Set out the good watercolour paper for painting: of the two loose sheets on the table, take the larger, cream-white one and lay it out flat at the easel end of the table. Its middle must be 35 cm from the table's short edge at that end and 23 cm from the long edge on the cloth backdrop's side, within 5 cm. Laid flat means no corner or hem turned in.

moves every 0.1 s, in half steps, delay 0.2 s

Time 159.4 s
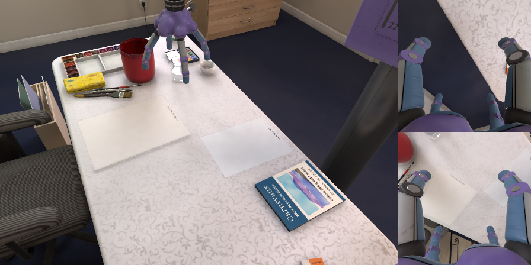C546 R486629460500600500531500405195t500390679i609500679m500609679r391500679 L566660265500600500436500576195t500610679i610500679m500390679r390500679

hold
R495510506498502500500
R487524513494506501500
R482536520490508501500
R480542522488510501500
R472558522486514503500
R462572521486516503500
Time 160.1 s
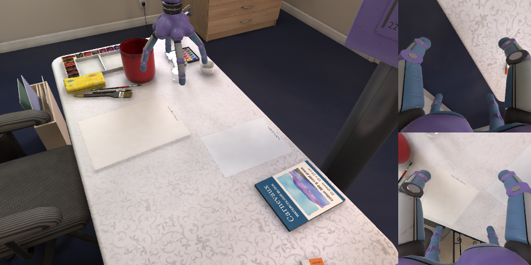C546 R484634462500600495527495404195t500390679i609500679m500609679r391500679 L566660265500600500436500577195t500610679i610500679m500390679r390500679

R460578521486518505500
R460576521488520505500
R461568517490520505500
R465560509492518505500
R466554505498518504500
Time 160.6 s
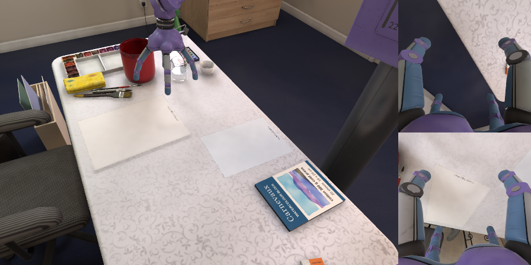C546 R474653468496598483512484402195t500390679i609500679m500609679r391500679 L566660265500600500436500576195t500610679i610500679m500390679r390500679

R466552499500518502500
R465552493502518502500
R463552487506518501500
R460554479508518499500
R457556471512520497500
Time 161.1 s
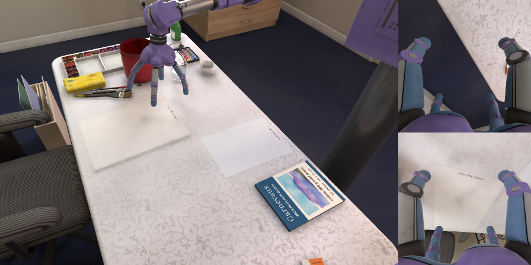C546 R465667468493598482496482402195t500390679i609500679m500609679r391500679 L566660265500600500436500577195t500610679i610500679m500390679r390500679

R459554465516522495500
R462548457517522493500
R470544456517520493500
R481536459517518493500
R490520477
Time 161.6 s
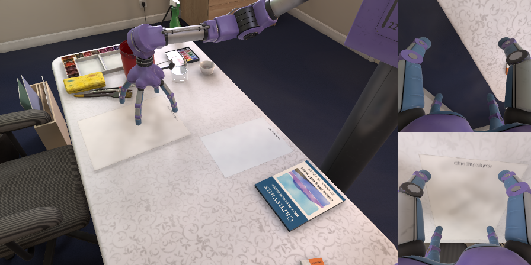C546 R455681460498600493478493403195t500390679i609500679m500609679r391500679 L566660265500600500436500577195t500610679i610500679m500390679r390500679

hold
hold
hold
hold
hold
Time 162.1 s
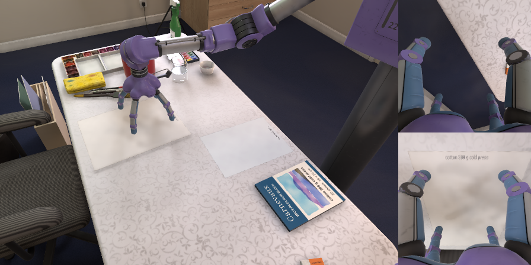C546 R454685456500600500472500404195t500390679i609500679m500609679r391500679 L566660265500600500436500577195t500610679i610500679m500390679r390500679

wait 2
R500522502
R500544502
R502546502
R502530500
R500520502
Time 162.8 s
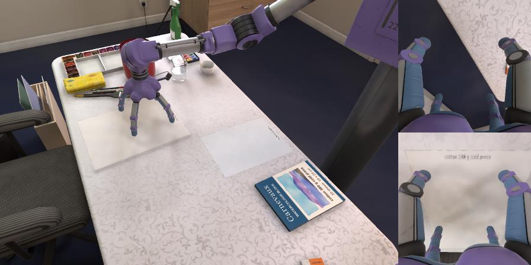C546 R454690456500600500472500404195t500390679i609500679m500609679r391500679 L566660265500600500436500577195t500610679i610500679m500390679r390500679

R500516498
R507508487
R516508473
R526508452500502500500
R535508435
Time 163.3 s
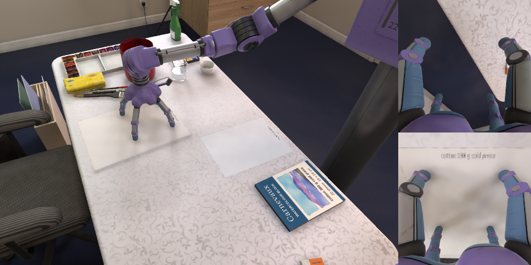C546 R454694455500600500472500404195t500390679i610499679m500609679r391500679 L566660265500600500436500577195t500610679i610500679m500390679r390500679

R543508418500502500500
R550508407500504500500m500501500
R552508401i500501500
R552508401
R550510403
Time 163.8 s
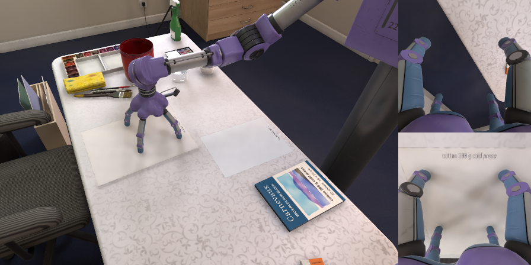C546 R463694438500600500470500405195t500390679i610499679m500609679r390500679 L566660265500600500436500577195t500610679i610500679m500390679r390500679

R550510403t500501500i501501500m500501499r499501500
R552510401
R554510401500502500500
R554510401t500501501
R554510403m501501500
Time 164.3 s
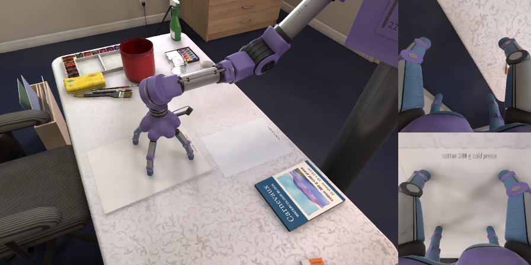C546 R475694413500600500470500405195t500390678i609500679m500609679r390500679 L566660265500600500436500577195t500610679i610500679m500390679r390500679

R554510403
R554510403500500500500
R556510403
R556508403m501501500
R556508405
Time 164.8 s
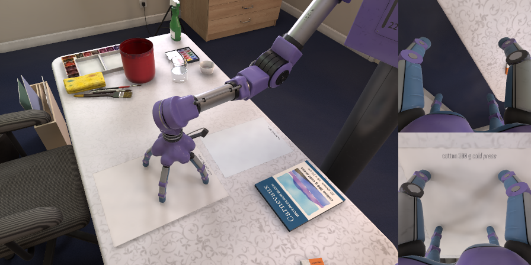C546 R487694387500600500469500405195t500390679i609500679m500610679r390500679 L566660265500600500436500577195t500610679i610500679m500390679r390500679

R554508405r500501499
R554508405
R554508405
R547508416i501501499
R540508430
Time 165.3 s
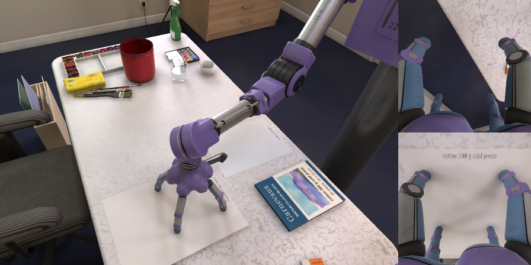C546 R501694362500600500469500405195t500390679i610500679m500610679r390500678 L566660265500600500436500577195t500610679i610500679m500390679r390500679

R530508449r500500501
R523508464
R513508483i501501500
Rr500499500
R504508500t500500499
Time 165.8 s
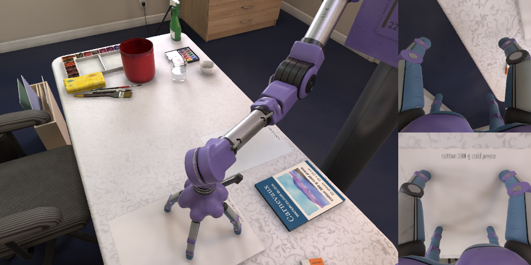C546 R509694346500600500469500405195t500390679i610500678m500610679r390501679 L566660265500600500436500577195t500610679i610500679m500390679r390500679

hold
R502504500i501500500
R502488502
R502466504
R503438508t500500501i499500500m500499500
R503418516
R506414528
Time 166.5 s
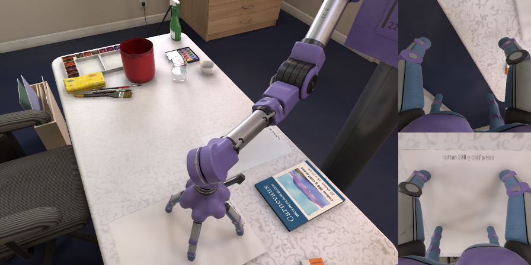C546 R510691345500600500469500405195t500390678i611500679m501611679r390500679 L566660265500600500436500577195t500610679i610500679m500390679r390500679

R509418539m499500500
R511428553
R511436561
R511454561
R508470549
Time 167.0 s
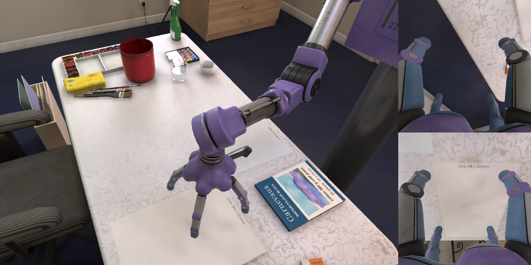C546 R512670354499600499469499405195t500390679i610501679m500609679r390500679 L566660265500600500436500577195t500610679i610500679m500390679r390500679

R505486530
hold
hold
hold
hold
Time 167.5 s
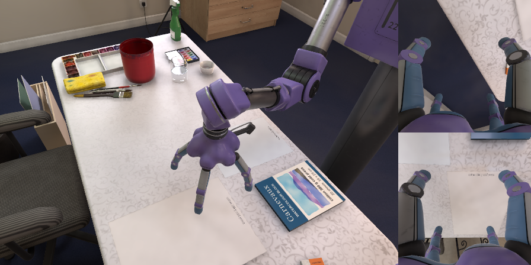C546 R514663364499600499469499405195t500390679i610501679m500610679r390500679 L566660265500600500436500576195t500610679i610500679m500390679r390500679

R500498500
hold
hold
hold
hold
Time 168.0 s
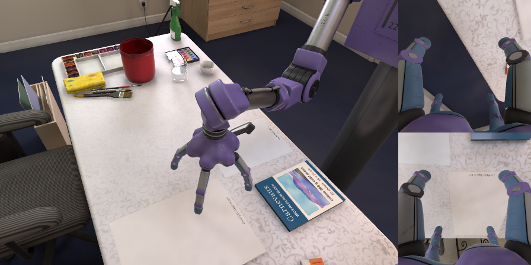C546 R514662364500600500469500405195t500390679i610501679m500610679r390500679 L566660265500600500436500577195t500610679i610500679m500390679r390500679

hold
hold
hold
hold
hold
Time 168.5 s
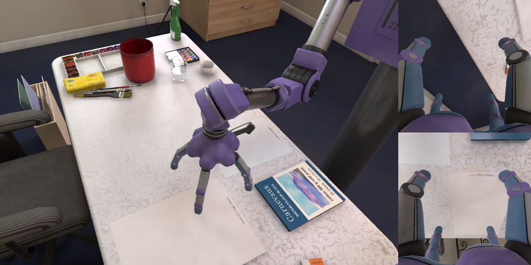C546 R514662364500600500469500405195t500390679i610501679m500610679r390500679 L566660265500600500436500577195t500610679i610500679m500390679r390500679

hold
hold
hold
hold
hold
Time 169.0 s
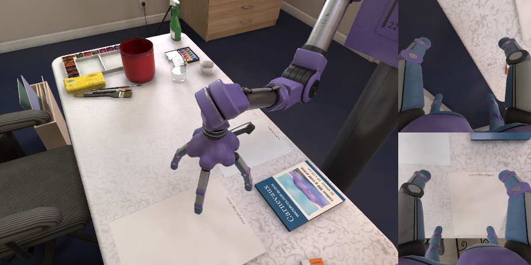C546 R514662364500600500469500405195t500390679i610501679m500610679r390500679 L566660265500600500436500577195t500610679i610500679m500390679r390500679

done
